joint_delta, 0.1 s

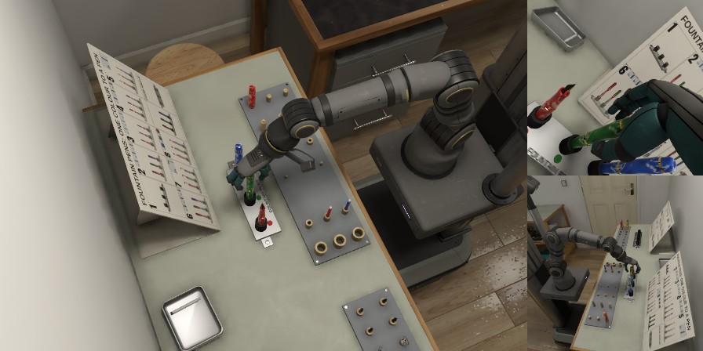R joints -12 12 -18 90 9 42 -11, 563 -19 986, 0 -2 -100, 100 0 0, 39, tips 13 13 104, 18 65 105, 3 65 105. Torso joints 432. Base. Camera 776 476 2148, -19 -39 -90, -92 38 3

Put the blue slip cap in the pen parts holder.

R514504500496514502479499t500500500i500500500m500500500 B500500500
